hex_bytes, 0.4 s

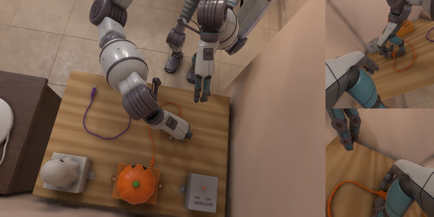R 111 794 162, 5 100 -2, 88 -5 -47, 12, tips 24 35 133, 26 80 135, 9 54 92. L 194 730 343, 1 99 -16, -6 17 98, 119, tips 21 14 152, 30 -130 154, 6 -130 154. Base. Camera 793, 8 95 30, 100 -9 0

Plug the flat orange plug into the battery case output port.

800800800800800800F1E80081D7FD8067BF803800800800800800800800800800000800800800800800800800800800800800800
